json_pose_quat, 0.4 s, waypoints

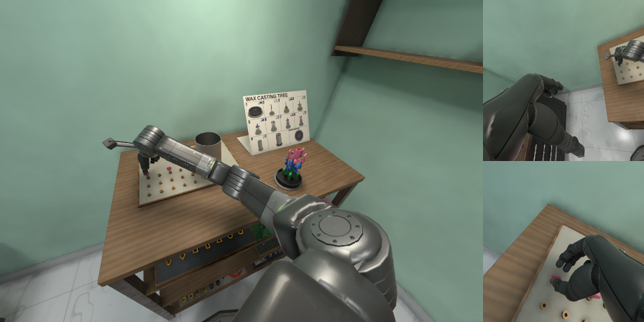R 685 -190 63, 10 24 -97, 92 -39 0, 18, tips 15 30 124, 23 64 126, 6 63 125, -10 40 66, -21 39 60. L 367 50 510, 0 1 -100, -100 0 0, 96, tips 15 12 123, 21 -106 124, 4 -106 125, -13 -107 122, -28 -104 102. Head -49 37. Camera 98 -67 529, 47 -60 -64, -75 -66 6
{"right": {"position": [0.685, -0.190, 0.063], "rotation": [0.073, -0.828, -0.545, -0.109], "gripper": 0.018, "thumb": [0.015, 0.030, 0.124], "index": [0.023, 0.064, 0.126], "middle": [0.006, 0.063, 0.125], "ring": [-0.010, 0.040, 0.066], "little": [-0.021, 0.039, 0.060]}, "left": {"position": [0.367, 0.050, 0.510], "rotation": [0.000, -0.706, 0.708, 0.003], "gripper": 0.096, "thumb": [0.015, 0.012, 0.123], "index": [0.021, -0.106, 0.124], "middle": [0.004, -0.106, 0.125], "ring": [-0.013, -0.107, 0.122], "little": [-0.028, -0.104, 0.102]}, "head": [-0.854, 0.639]}

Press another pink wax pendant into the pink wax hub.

{"right": {"position": [0.684, -0.190, 0.042], "rotation": [0.073, -0.828, -0.545, -0.110], "thumb": [0.015, 0.031, 0.124], "index": [0.023, 0.063, 0.125], "ring": [-0.010, 0.040, 0.065]}}
